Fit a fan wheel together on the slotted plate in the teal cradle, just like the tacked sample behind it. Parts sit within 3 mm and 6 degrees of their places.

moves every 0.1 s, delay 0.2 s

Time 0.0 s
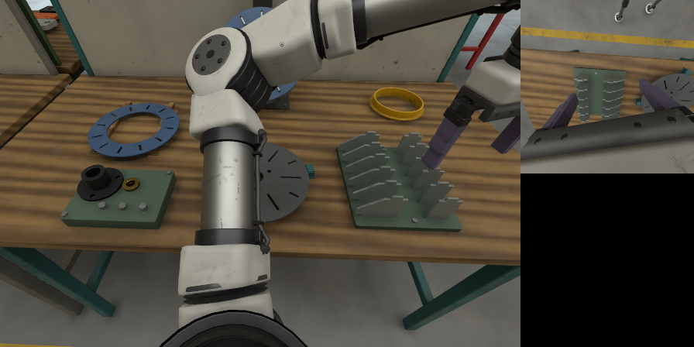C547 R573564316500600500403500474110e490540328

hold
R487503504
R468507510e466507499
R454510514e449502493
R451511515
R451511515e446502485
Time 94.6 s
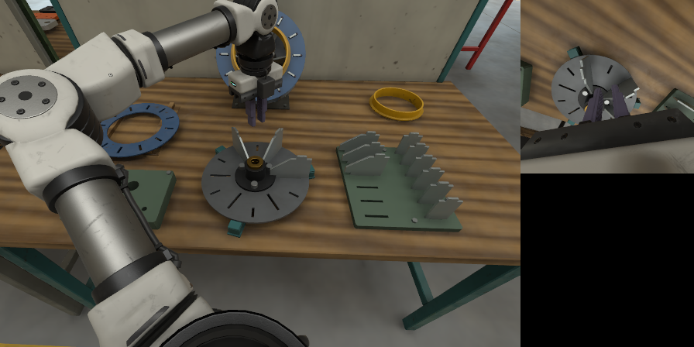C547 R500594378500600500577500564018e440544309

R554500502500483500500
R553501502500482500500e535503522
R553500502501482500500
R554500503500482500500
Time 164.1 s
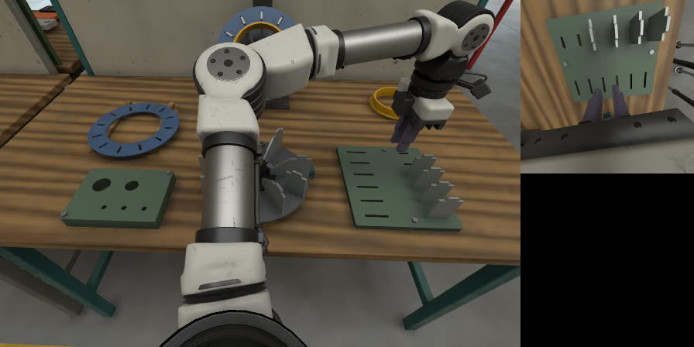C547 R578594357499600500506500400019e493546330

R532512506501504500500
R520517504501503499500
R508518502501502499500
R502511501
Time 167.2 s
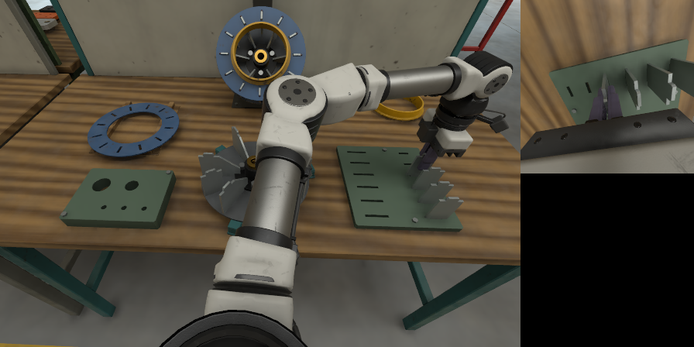C547 R598613359500600500497500400005e512557332

R501467500
R499463500
R492460501500497500500
R482462501500494500500
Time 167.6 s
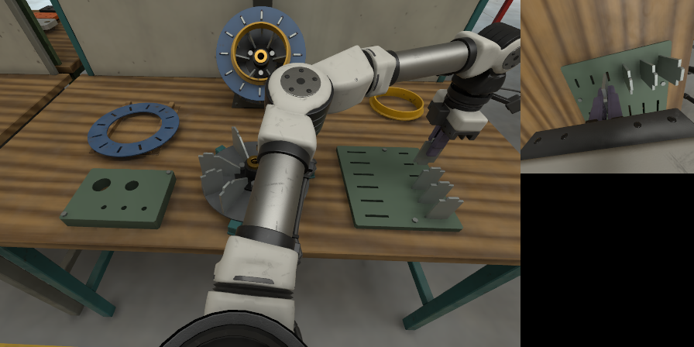C547 R598598360500600500497500400005e513550330

R467473503500492500500
R454487505500491500500
R448496506499491500500
R447498506499491501500
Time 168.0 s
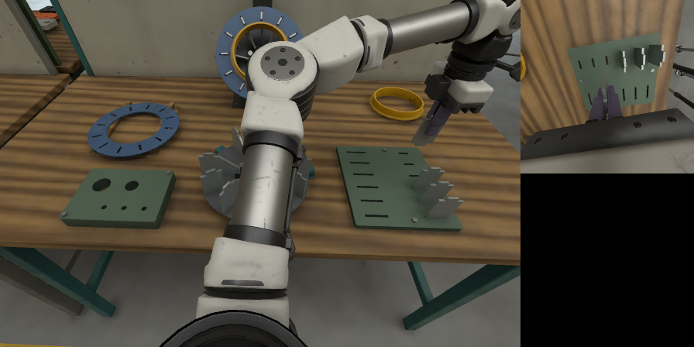C547 R588587361500600501506501400005e507545329

R448499506499490501500
R448500506500490500500
R448500506500490500500
R448499506500491500500
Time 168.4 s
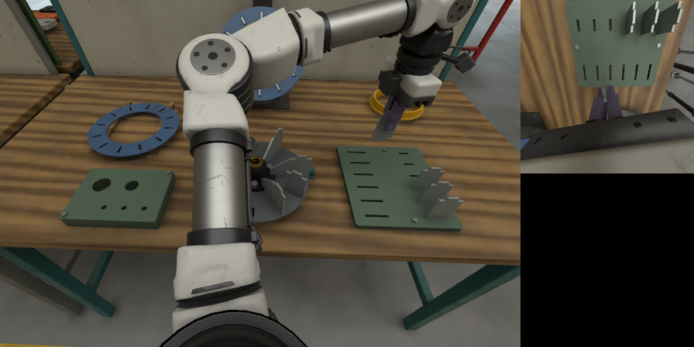C547 R566586363500600500520500402005e486542328

R448499506499491500500
R447500506499490501500
R447500506500490501500
R449502505500491500500
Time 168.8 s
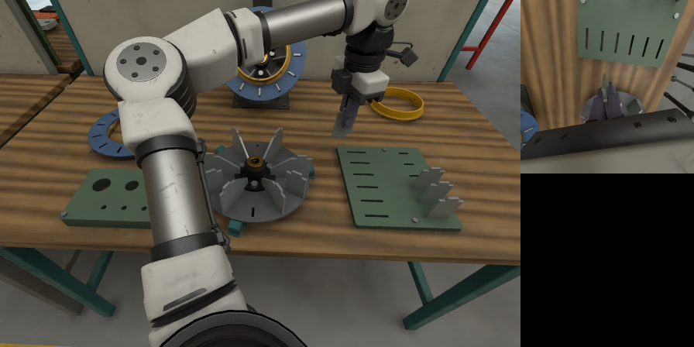C547 R543587366500600500533500406005e467541323

R457510503500492500500
R468519502500494500500
R483527502500496501500
R494531502
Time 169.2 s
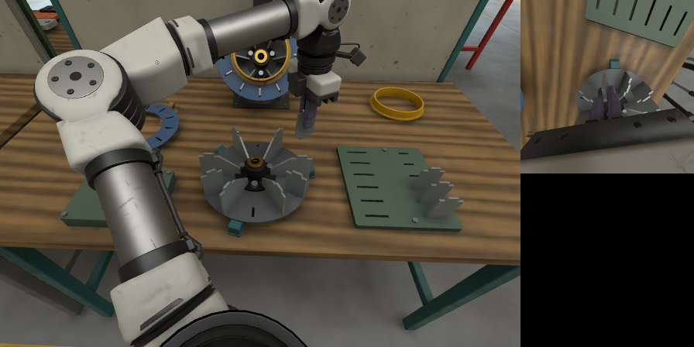C547 R524589367500600500545500411005e451542316

R499530500
R500525500
R500519500
R500514500
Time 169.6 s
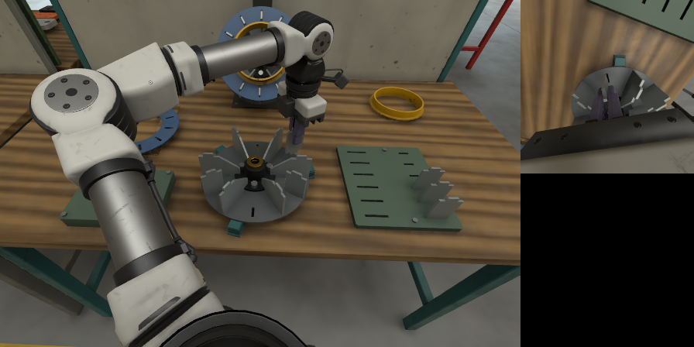C547 R520602368500600500547500412005e447547315

R500507499
hold
hold
hold
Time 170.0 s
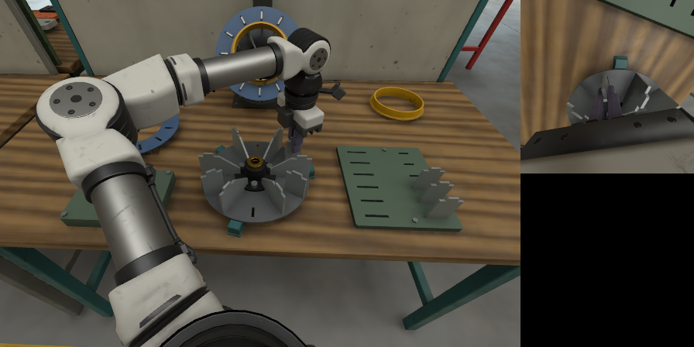C547 R520607368500600500547500412005e446550316

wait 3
R500501500
R500502500
R500503500
R500503500
R500502500
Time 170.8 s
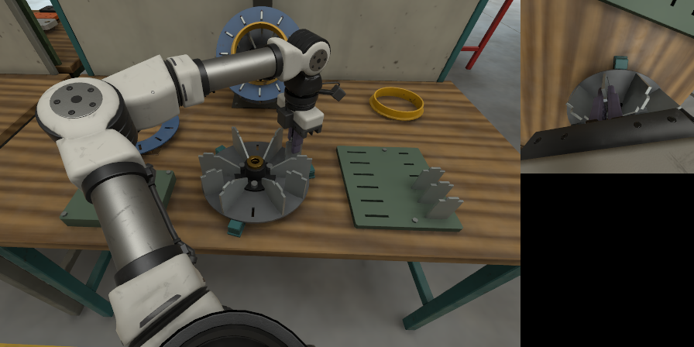C547 R520608368500600500547500412005e446550316

R500502500
R500502500
R500502500
hold
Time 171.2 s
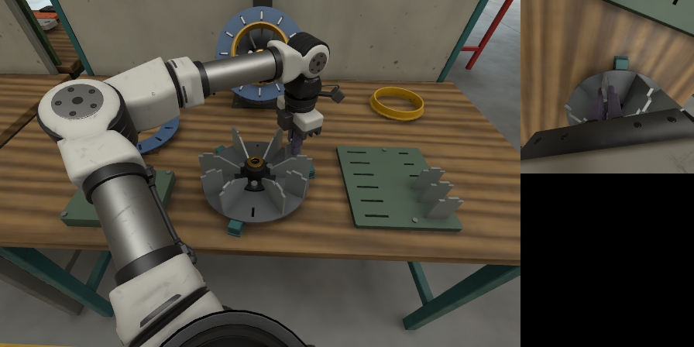C547 R520609368500600500547500412005e446551316

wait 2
R500500500
R500502500
R500503500
R500502500
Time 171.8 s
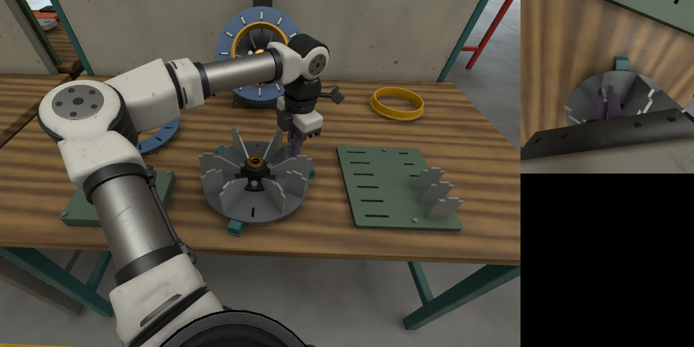C547 R520610368500600500547500412005e446551316

R500501500
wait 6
R500500500500500500514
hold
hold
hold
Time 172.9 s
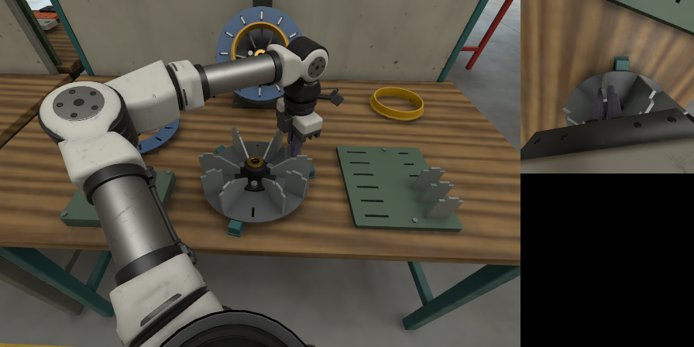C547 R520611368500600500547500412005e446552317

hold
hold
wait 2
R500492500
R500482500
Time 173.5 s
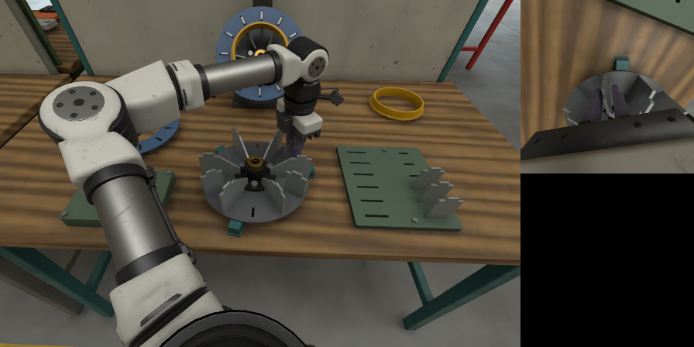C547 R520611368500600500547500412019e446552317

R500473500
R502469499500501500500
R513471497499504500500
R527477494499506500500
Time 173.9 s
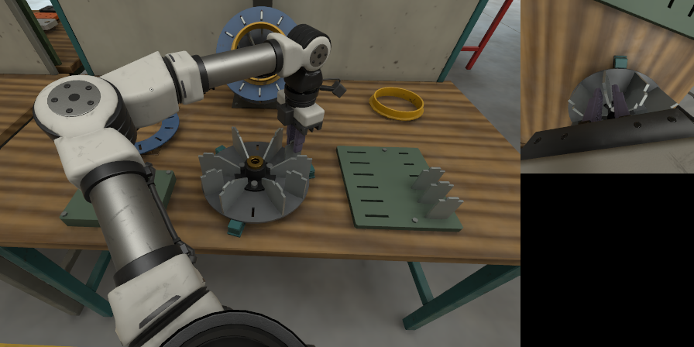C547 R520602368500600500547501412019e447547315

R540487490500508500500
R547496489500509500500
R550500488500509500500
R550501488500509500500
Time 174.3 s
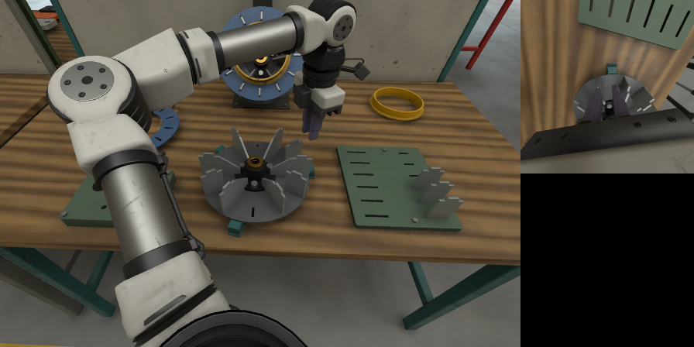C547 R531594365500600500540500408019e454544318

R550500488500509500500
R550500488500509499500
R549500488500509499500
R549500487500509500500
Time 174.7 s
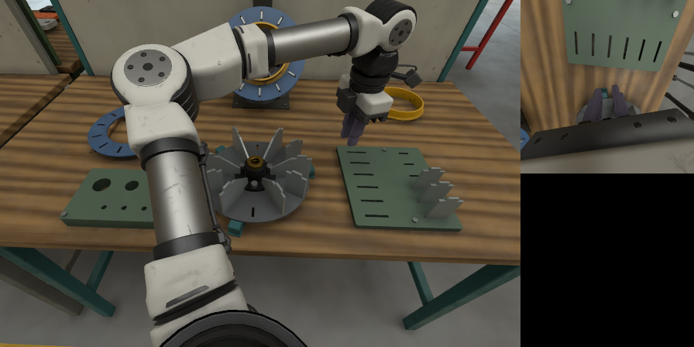C547 R552594360499600500527500404019e469544325

R550500487501509500500
R551500488501509499500
R549500489500509499500
R546501490500509500500
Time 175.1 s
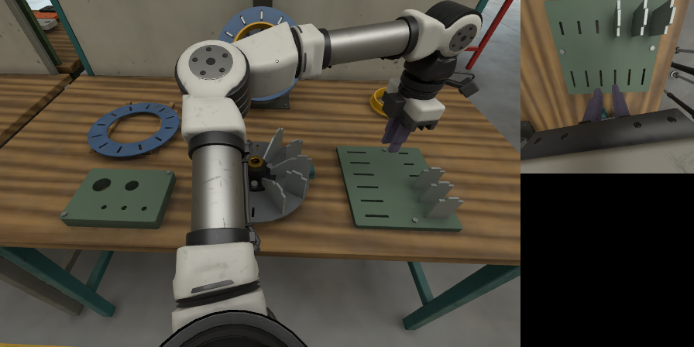C547 R573594355499600500514500401019e487544329

R540506491500508500500
R532512492500506500500
R519517495500504499500
R508517498501503499500
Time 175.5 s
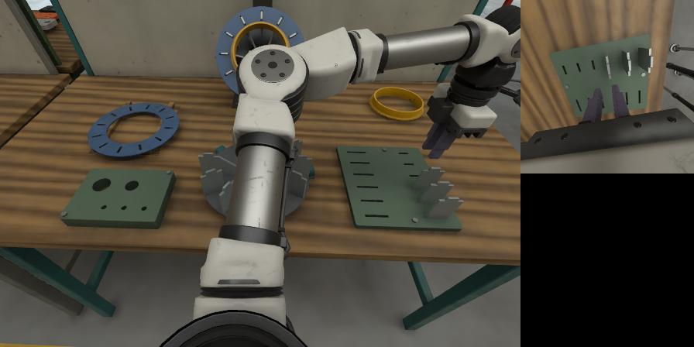C547 R593595351500600500501500400019e506546330

R502511500
hold
hold
R500500500
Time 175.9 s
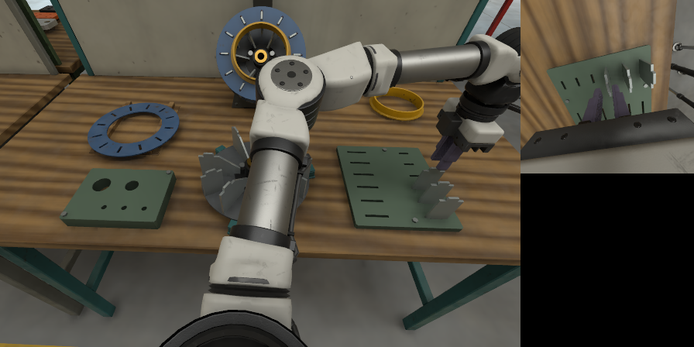C547 R598601349500600500497500400019e510550330

hold
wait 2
R499508499
R499516499
R500523500
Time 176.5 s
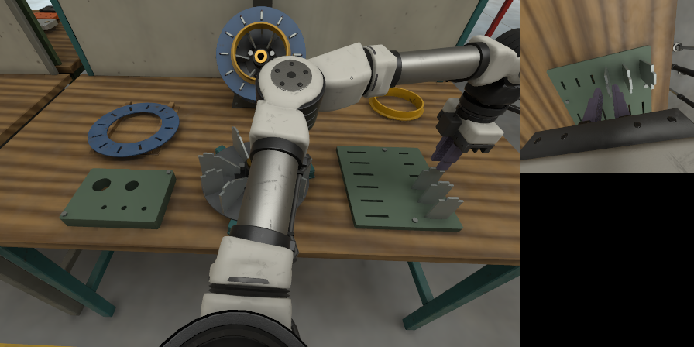C547 R598602349500600500497500400019e510550331

R500526500
R500523500
R499517500
R500508500
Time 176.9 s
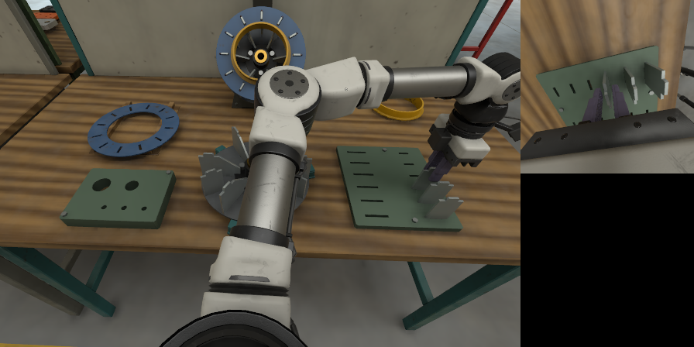C547 R598612349500600500497500400019e509554332

R500503500
hold
R500500500500500500481
hold
hold
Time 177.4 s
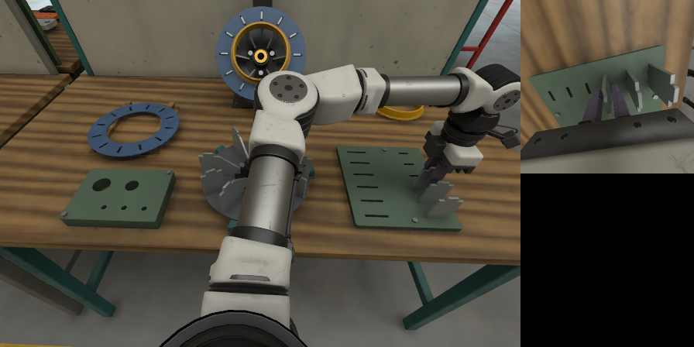C547 R598615349500600500497500400019e509556332

hold
hold
hold
hold
hold
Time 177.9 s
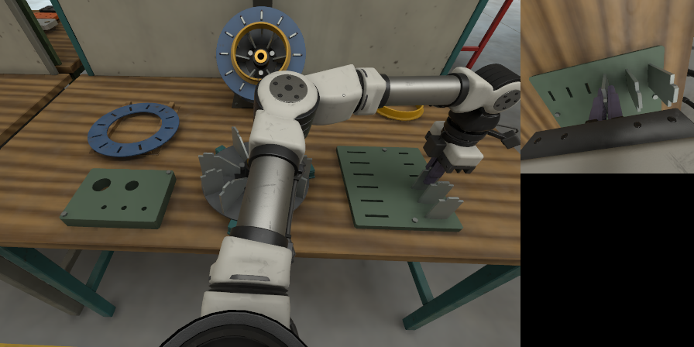C547 R598615349500600500497500400005e509556332

R500493500
R500485500
R500477500
R500473500
R499468500
R499463499500501500500
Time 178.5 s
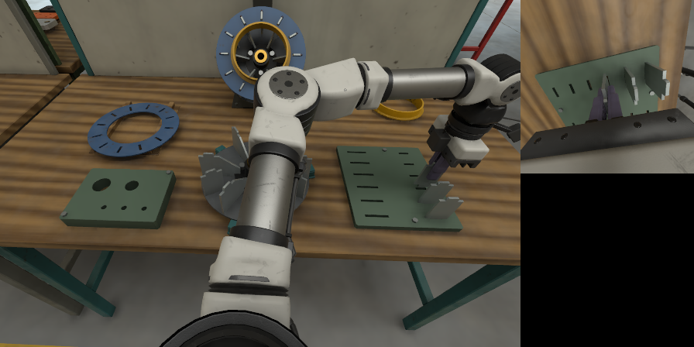C547 R598609349500600500497500400005e509553332

R494460498500506500500
R486462497500512500500
R474473496500515501500
R464485493499517501500
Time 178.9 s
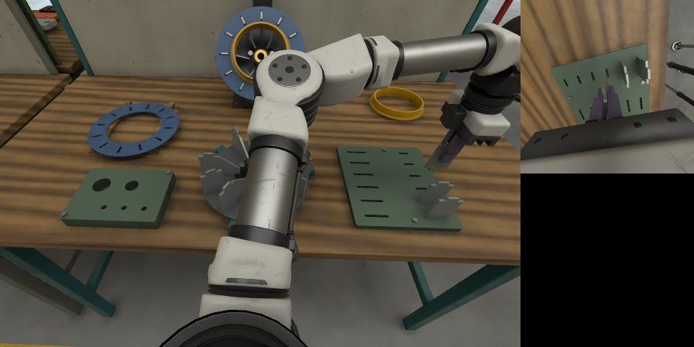C547 R597594349500600500493500400005e509547330

R458494492499518500500
R456498492500519500500
R456500492500519500500
R456500491499518501500
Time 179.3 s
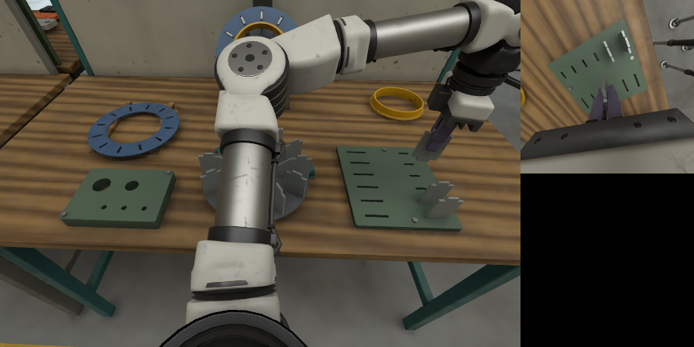C547 R583586346500600500469500405005e495543329

R456500491499518501500
R456500491499519500500
R456500491500519500500
R456501492500518500500
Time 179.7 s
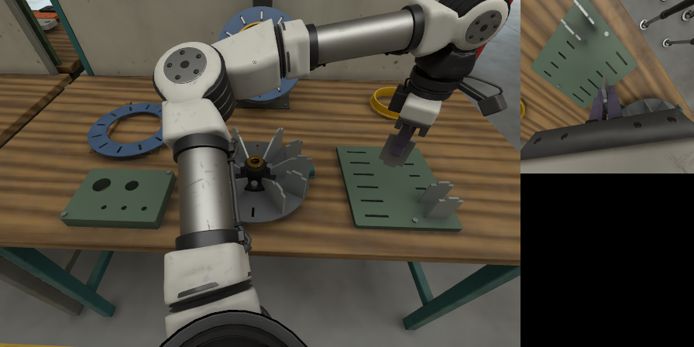C547 R564586342500600500445500417005e477545328

R456500492499518501500
R456500492499518501500e461505483
R457500492500519500500e460498477
R456500491500519500500e460501475
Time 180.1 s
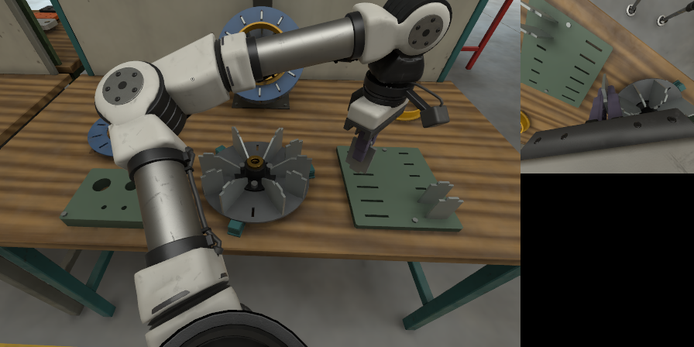C547 R546586339500600500424500435005e459549323

R456500491500518500500e461498471
R456500492499518501500
R456499491499518501500e465501468
R456500491500518500500e465501464
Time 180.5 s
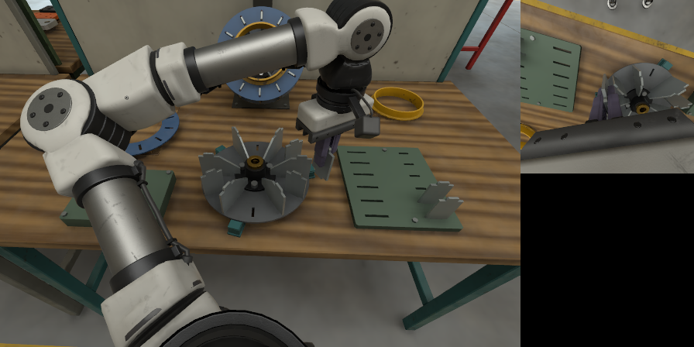C547 R527587335501600501409501458005e442549312

R455499492500518500500e467498461
R457501492500518500500e471499461
R464510493500516501500e477498463
R472519494500514501500e482504471
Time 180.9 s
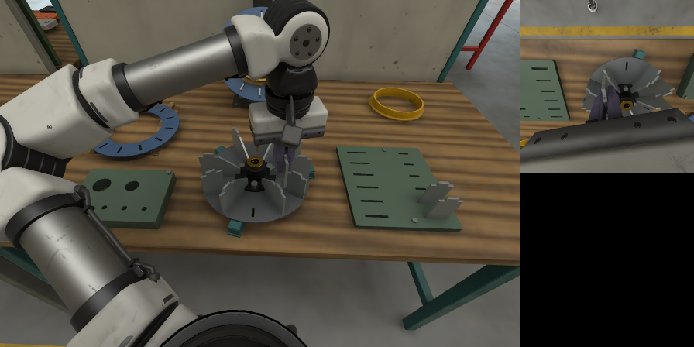C547 R508587331501600500401501484005e427551297

R484527497
R495531500500503500500
R500530501
R501525500500500500500
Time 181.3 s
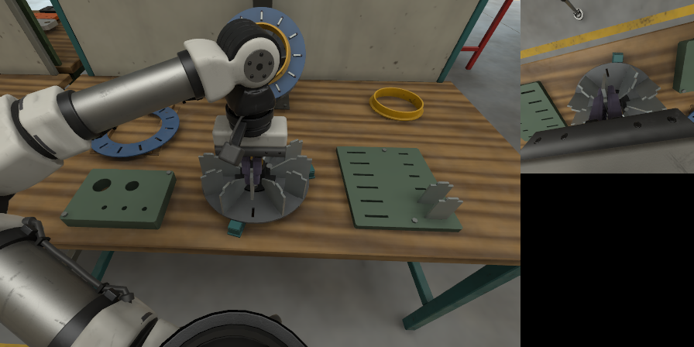C547 R496594329500600500400500503005e418553285

R500519499
R499514499
R500507500
R500502500
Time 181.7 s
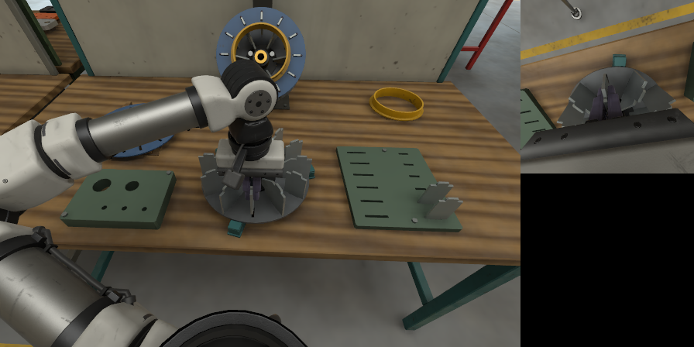C547 R496605329500600500400500504005e417558286

R500500500
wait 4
R500501500
R501502499
hold
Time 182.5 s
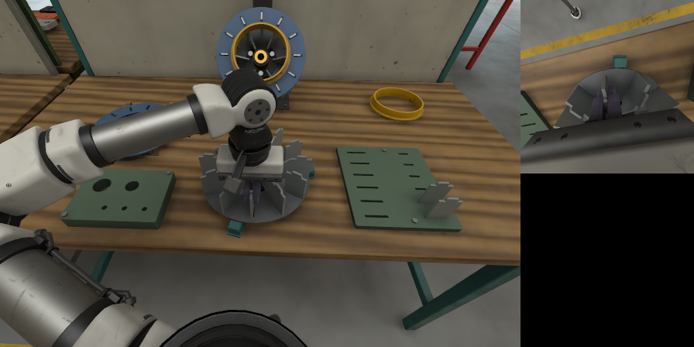C547 R496607329500600500400500504005e417560286

hold
R500500500
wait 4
R500500500
R500501500
R500502500
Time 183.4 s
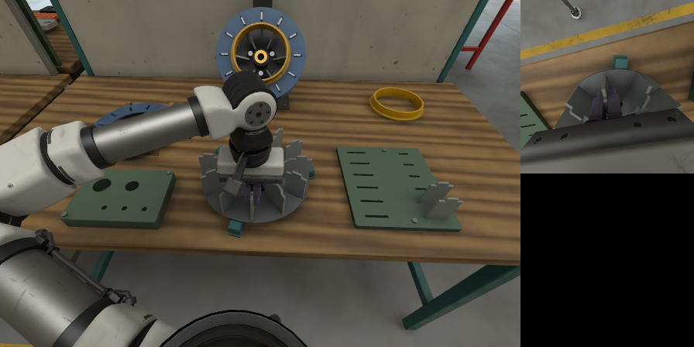C547 R496608329500600500400500504005e417560286

R500503500
R500503500
R500503500
R500502500
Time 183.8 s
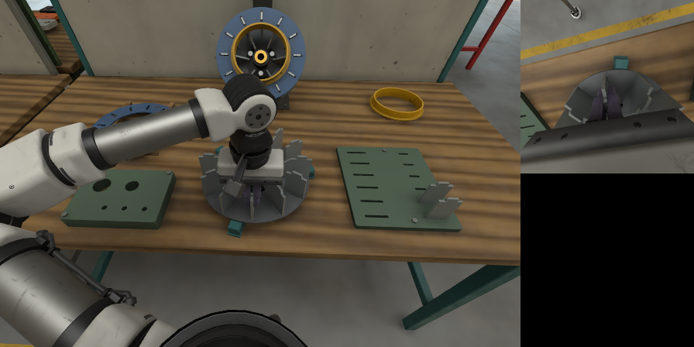C547 R496609329500600500400500504005e417560286

hold
hold
R500501500
R500502500
R500503500
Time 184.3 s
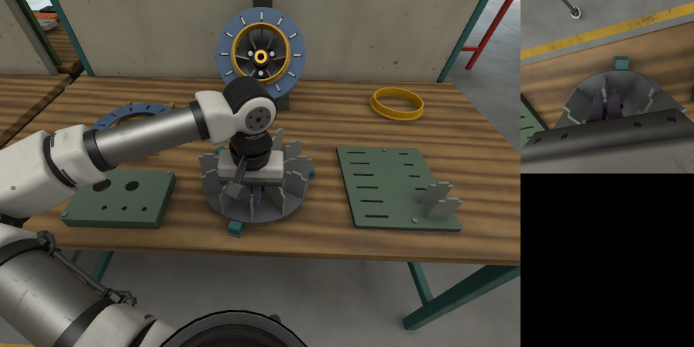C547 R496610329500600500400500504005e417561286

R500502500
R500501500
hold
hold
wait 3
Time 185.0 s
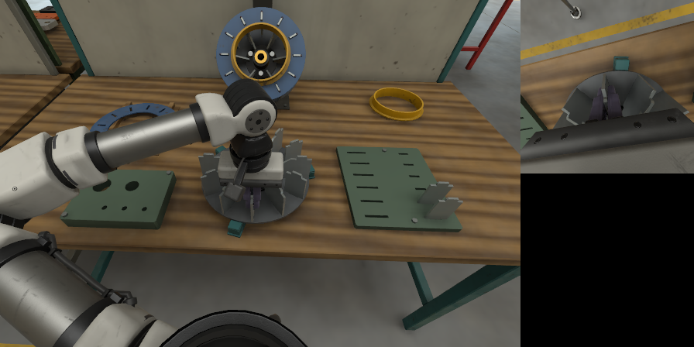C547 R496611329500600500400500504005e416561286

hold
R500501500500500500514
hold
hold
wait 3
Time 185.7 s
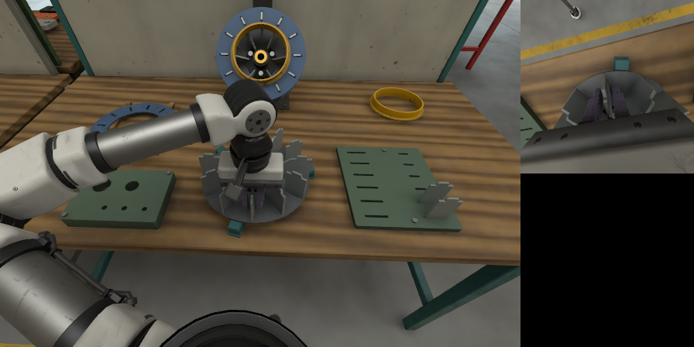C547 R496611329500600500400500504019e417561286

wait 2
R500491500
R500481500
R500472500
R503467501500498500500
R514470502500492500500e512475508
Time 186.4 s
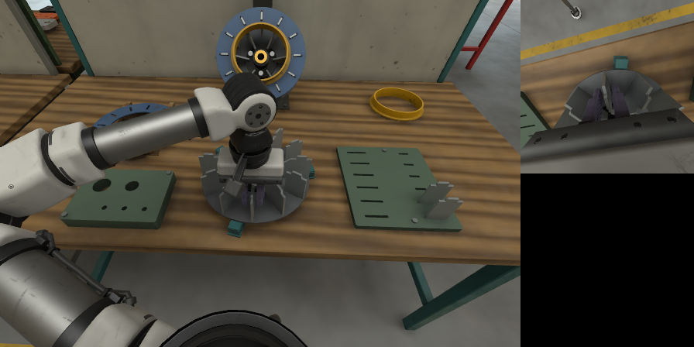C547 R496608329500600500400500504019e417560286

R527478502500486500500
R538488503500482500500
R544496504500481500500
R545500504500481500500e531492536
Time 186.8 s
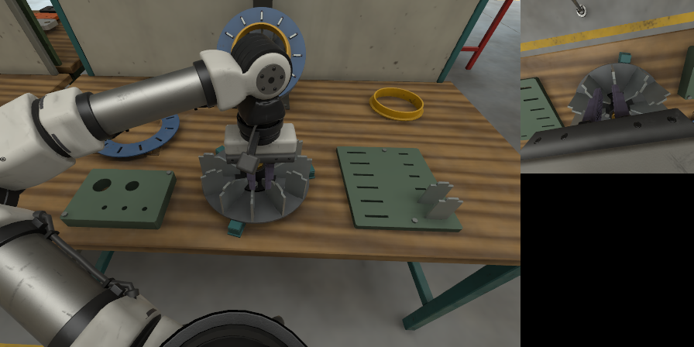C547 R502595329500600500400500493019e422550289

R545500504500481499500e532500536
R544500505500481499500e534505537
R544499505500481500500
R545500504500481500500e538501531
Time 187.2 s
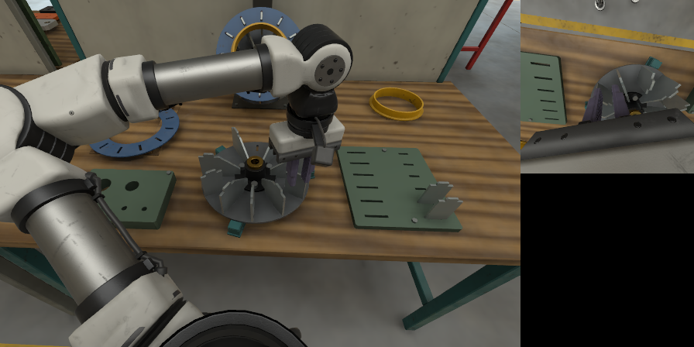C547 R521594331500600500406500465019e435544304

R545500504500481499500e539505529
R544501504500481499500
R544500504501481500500e541500521
R544499503501482500500e542506522
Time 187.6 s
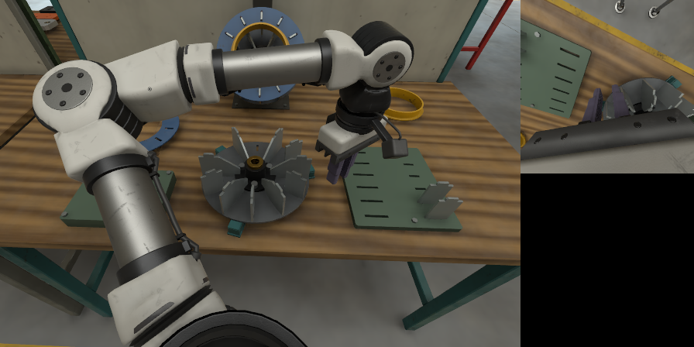C547 R542594333500600499422500437019e456544319

R545500504500482499500
R545500505500481499500
R545500505501481500500
R544500504501481500500e544507511
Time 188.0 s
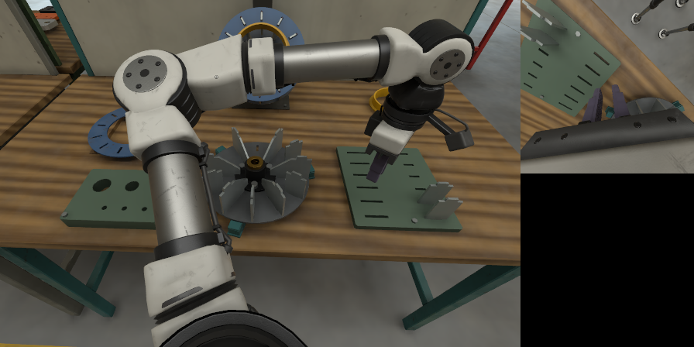C547 R559594335500600500439499421019e469545326

R544501504500481499500
R544501505500481499500
R544501505501482500500
R541505504501483500500
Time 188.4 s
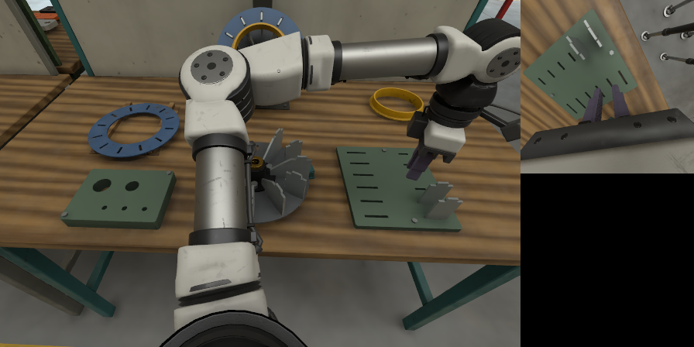C547 R578594337500600499464499407019e488546330

R534511503500484499500
R521516502500488499500
R510518501501492500500
R503512501
